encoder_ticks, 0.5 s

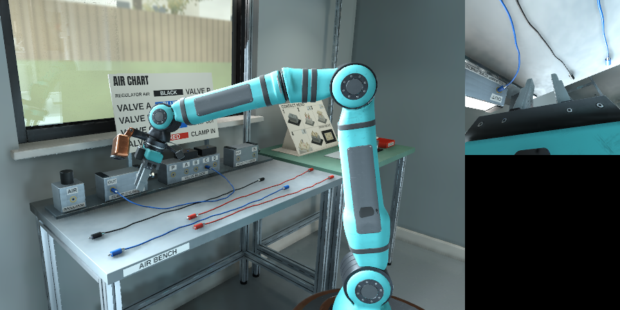R joints -32 5 102 15 54 -39, 641 412 111, 18 35 -92, -90 45 -1, 36. Camera -278 1014 483, 64 -73 -25, -75 -66 1
1687,2099,3206,2215,2662,1610,36

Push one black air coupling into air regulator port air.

1601,2182,3133,2273,2689,1447,36
